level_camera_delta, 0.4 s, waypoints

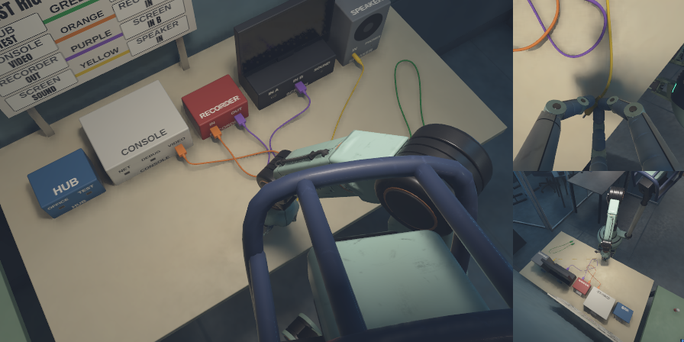R 10 1054 373, -7 100 2, 43 5 -90, 5, tips 0 -15 146, 6 4 145, -9 6 145. Base. Camera 1113, -2 90 43, 100 2 0

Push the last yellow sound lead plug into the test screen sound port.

R588489552505538501495t500509496i498492496m501495498 B499500500
